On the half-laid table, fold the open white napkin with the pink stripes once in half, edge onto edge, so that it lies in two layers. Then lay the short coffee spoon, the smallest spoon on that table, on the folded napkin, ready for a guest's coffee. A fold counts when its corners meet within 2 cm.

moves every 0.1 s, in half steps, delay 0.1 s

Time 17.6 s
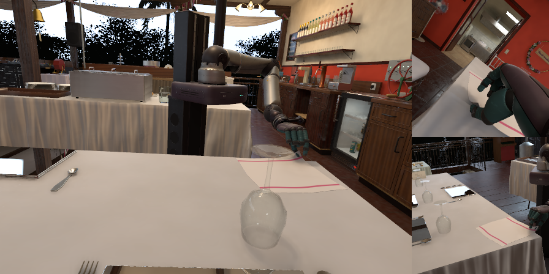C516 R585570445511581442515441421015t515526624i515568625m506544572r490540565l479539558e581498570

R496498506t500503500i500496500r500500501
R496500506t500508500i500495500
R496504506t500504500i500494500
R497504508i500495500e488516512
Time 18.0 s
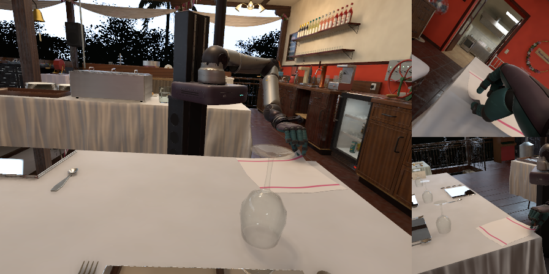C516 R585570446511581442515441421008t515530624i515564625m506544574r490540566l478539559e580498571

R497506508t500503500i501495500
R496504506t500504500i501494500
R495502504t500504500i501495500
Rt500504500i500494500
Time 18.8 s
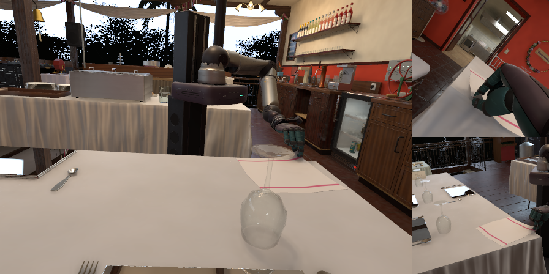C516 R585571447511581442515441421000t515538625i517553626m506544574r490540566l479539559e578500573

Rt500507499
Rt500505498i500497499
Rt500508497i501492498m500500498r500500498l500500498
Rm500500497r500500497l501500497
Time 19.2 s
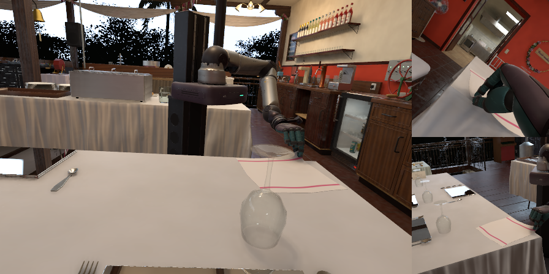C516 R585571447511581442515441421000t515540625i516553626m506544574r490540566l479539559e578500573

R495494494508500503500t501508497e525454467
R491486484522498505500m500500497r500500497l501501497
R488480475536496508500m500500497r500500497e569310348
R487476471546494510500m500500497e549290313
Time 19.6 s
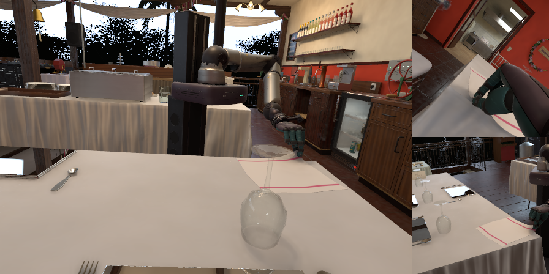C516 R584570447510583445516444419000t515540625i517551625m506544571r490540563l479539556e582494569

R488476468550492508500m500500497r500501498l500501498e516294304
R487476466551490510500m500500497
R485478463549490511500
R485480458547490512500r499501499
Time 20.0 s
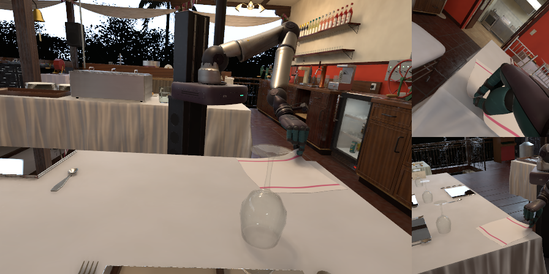C516 R582567442506596473522473406000t514541624i517552626m506544567r490541560l479541554e587461538

R486482454547490512500
R487484451548488513500
R488484449546488514500
R490486445543488513500
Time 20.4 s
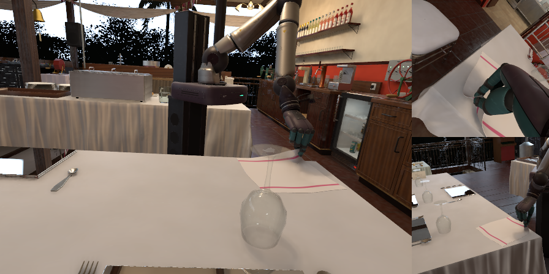C516 R580565436499600501529501404000t514542624i516552626m506544566r490541559l479541553e573438507

R491488442542490514500
R495490436540490515500e368492349
R497492431540490515500e386518365
R503494428536492512500
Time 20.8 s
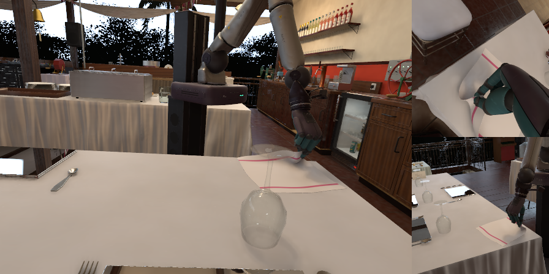C516 R579564427490597524533526409000t514542624i516552626m506544566r490541559l479541553e551430480

R506500431533494509500
R512502435526496508500
R518506439520498506500
R524508441515498504500
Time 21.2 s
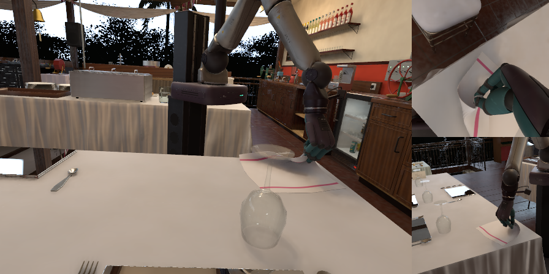C516 R580564416483590540534544417000t514542624i516552626m506544566r490541559l479541553e539437463

R527510444510500502500
R530510445505500502500
R534510449
R538510452
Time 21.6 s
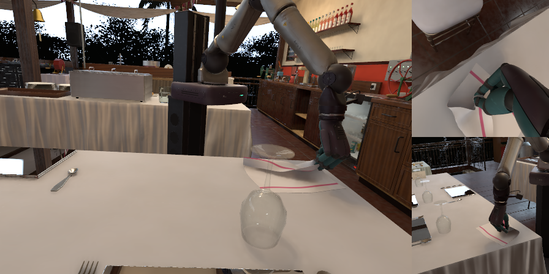C516 R584565407481587546534549420000t514542624i516552626m506544566r490541559l479541553e540446456

R539514456500502500500
R540518462500506500500
R534522469500508500500
R522516481
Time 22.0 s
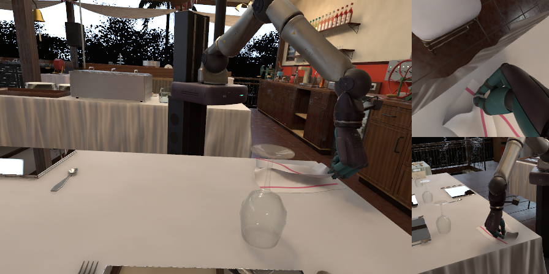C516 R591568399482587546532550420000t514542624i516552626m506544566r490541559l479541553e544455452

hold
R502500499
hold
hold
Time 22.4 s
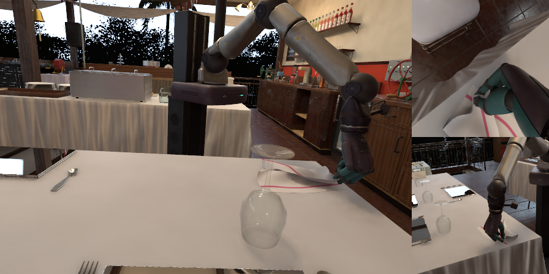C516 R593569397482587547530550419000t514542624i516552626m506544566r490541559l479541553e546459451

hold
hold
hold
R501498502
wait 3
R498498501
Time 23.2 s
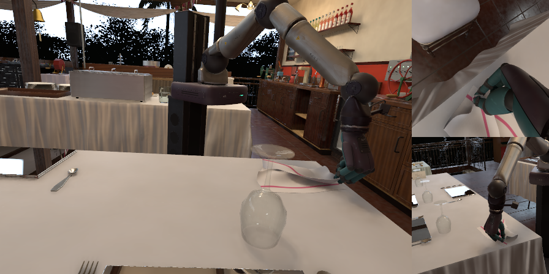C516 R593569397482587547530550419000t514542624i516552626m506544566r490541559l479541553e546459451

R498496501t502504499i501494498m500500501l501499501
Rt502498500i500501499m500500504r500500502l500500502
R499494498t501495500i499504499m500500506r500500504l501498505
R499494498t502489500i499510499m500500506r500499503
R500494496t501493500i499507500m500499504r500500502l500499504
R500492491t500490500i499510500m500500502r500500502l500500502
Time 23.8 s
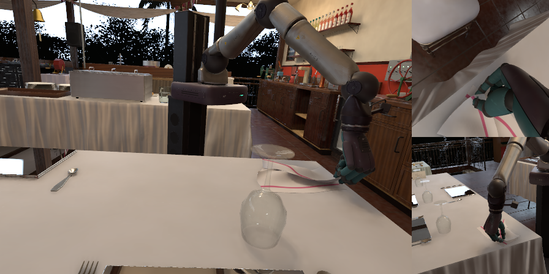C516 R593569397482587547530550419000t515537624i516556625m506544572r490541563l479539557e546459451

R501490484m500500501r500500502
R503486477t500493500i500507500r500500502
R504480474t500495500i500505500
R502458481r500499501
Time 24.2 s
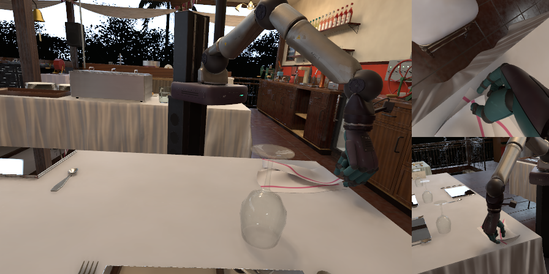C516 R594567395482587547530550419012t515528624i515566625m506544574r490541565l479539559e546460451

R497434493499498498500i499502500
R472418506490492493500
R445422519482486489500t500499500i499502500
R417446525473480484500
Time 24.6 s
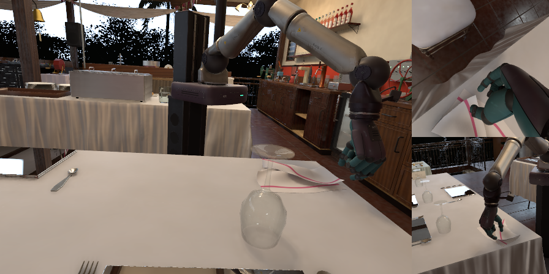C516 R594561392483587546531549419017t515524624i515569625m506544574r490540566l479539559e544456452

R404470530469476481500t500498500i500502500
R398490531469474479500
R398498531467472480500
R397500529467472480500
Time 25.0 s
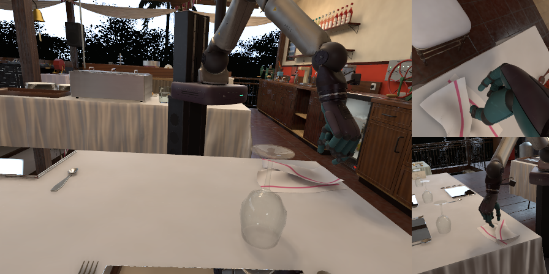C516 R579552396487595528547531417019t515523624i515571625m506544574r490540566l479539559e530438458

R400502530467474480500t500499500i500501500
R406504534468474477500
R415506541469474475500
R426508545470476472500
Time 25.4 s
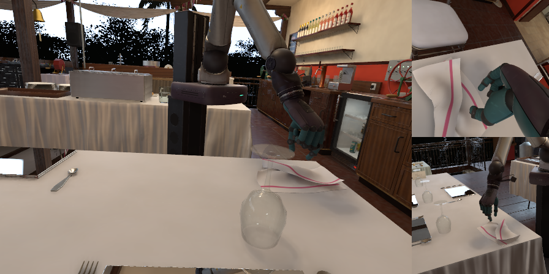C516 R563553400496600508562509422021t515522624i515572625m506544574r490540566l479539559e510432461

R436508549473476469500
R445510553474478466500
R452510555474478466500e303600515
R455512556474478466500e301624531
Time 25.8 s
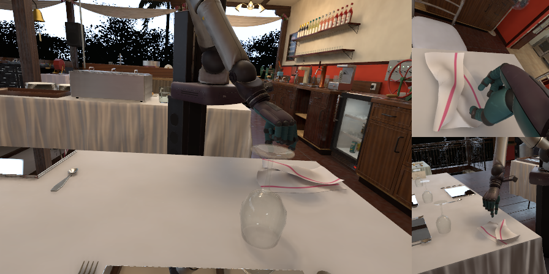C516 R552555407512599492572486432021t515522624i515572625m506544574r490540566l479539559e480438460

R459512556475478465500e302652553
R465512549479480468500e325658564
R474508540483484473500e355658572
R482508537486484478500e373674588
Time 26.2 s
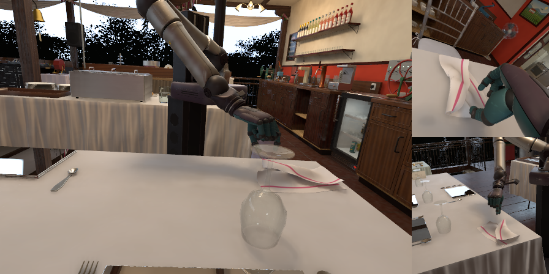C516 R546557416532593480574462445021t515522624i515572625m506544574r490540566l479539559e449460467

R480512529485488482500e397668593
R473520528482490480500e448580554
R470526531478488477500e491502513
R484538533484484479500e519474474
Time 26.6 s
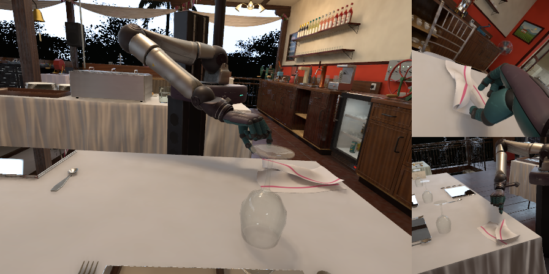C516 R542558420544586474573449454021t515522624i515572625m506544574r490540566l479539559e431484481

R498548525489486485500e527492457
R505542511e524508461
R506528504e513512476
Re505506491
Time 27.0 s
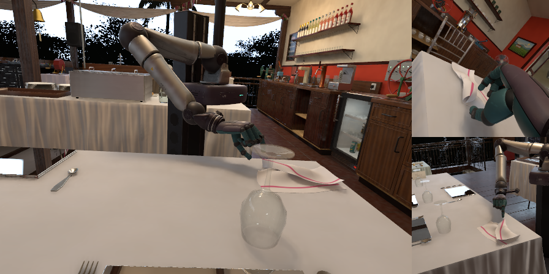C516 R541565425555579471570438464021t515522624i515572625m506544574r490540566l479539559e434482476

hold
hold
R517504494e511500482
R534506487e524506465
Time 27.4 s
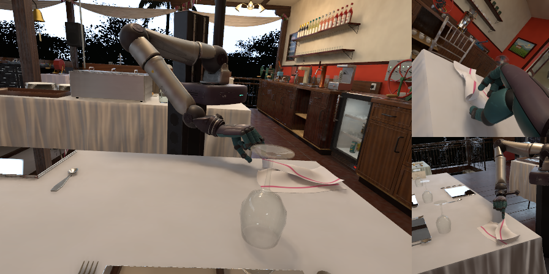C516 R541566425555579471570438464021t515522624i515572625m506544574r490540566l479539559e435483475

R545508484e527514459
R545508482
R539506484
R532502483
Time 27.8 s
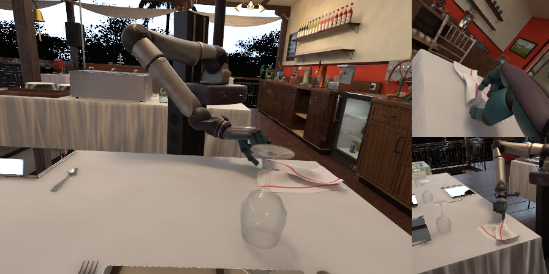C516 R547568422555579472570438464021t515522624i515572625m506544574r490540566l479539559e439484469

R525498482
R521498479
R520498480
R518496481
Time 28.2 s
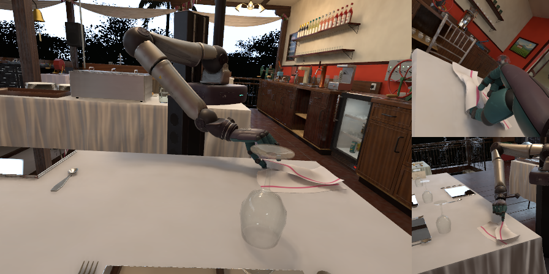C516 R551568419555579472570438464021t515522624i515572625m506544574r490540566l479539559e441487466

R512496488
hold
R502498499
hold
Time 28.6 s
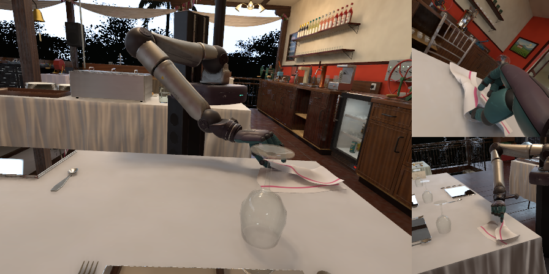C516 R554568416555579472570438464021t515522624i515572625m506544574r490540566l479539559e443487464

hold
R494500507
R486500513e487500515
R478500519
R476500520
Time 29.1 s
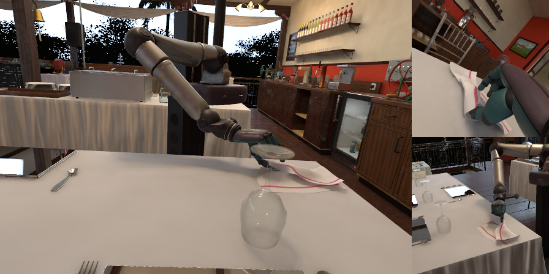C516 R553568417555579471570438464021t515522624i515572625m506544574r490540566l479539559e442487464

R476500520
R478500519
R483500516
hold
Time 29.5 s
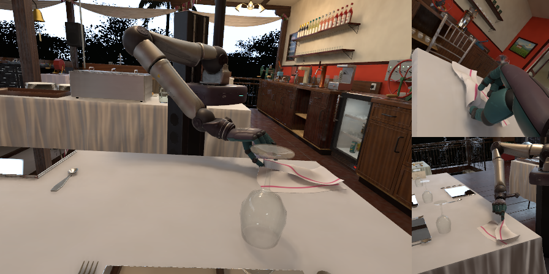C516 R549568420555579471570438464021t515522624i515572625m506544574r490540566l479539559e440486467

R497500503
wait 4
R503500501
hold
hold
